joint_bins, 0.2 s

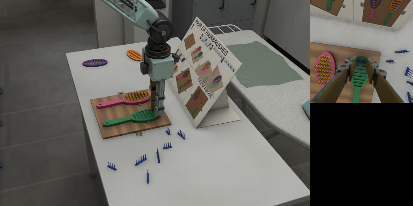R joints 0 52 81 0 48 0, 946 1 930, 0 0 -100, 1 -100 0, 33. Torso joints 153. Base. Camera 577 -1039 1779, 26 76 -60, 95 -32 1

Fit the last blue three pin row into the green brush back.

128 128 128 128 128 128 49 128 128 128 128
